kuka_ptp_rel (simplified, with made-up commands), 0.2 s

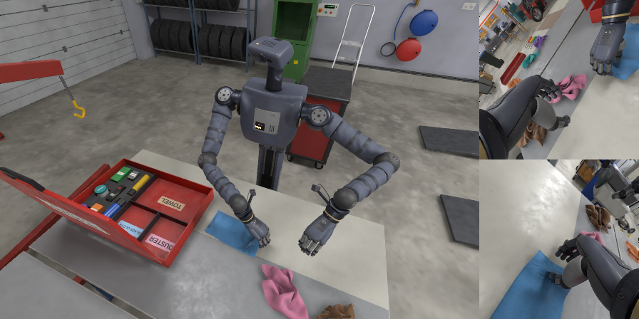R joints 47 3 -60 73 58 -67 -31, 502 115 49, -1 -6 -100, 11 99 -6, 38, tips 15 21 124, 21 73 125, 4 73 125, -13 74 122, -28 76 109. L joints 40 70 -43 109 73 -57 3, 519 316 183, 1 0 -100, -87 50 -1, 50, tips 15 -15 125, 21 -79 126, 4 -79 126, -13 -80 122, -28 -82 110. Torso joints 768. Base. Camera 1011 228 982, -69 -28 -67, -38 92 1

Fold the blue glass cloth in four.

R: PTP_REL {A1 0.48, A2 -0.04, A3 0.18, A4 0.75, A5 0.03, A6 -0.81, A7 0.77}
R: GRIP(39.8)
R: SET_thumb({thumb_x -0.1, thumb_y -1.0, thumb_z 0.0})
L: GRIP(50.0)
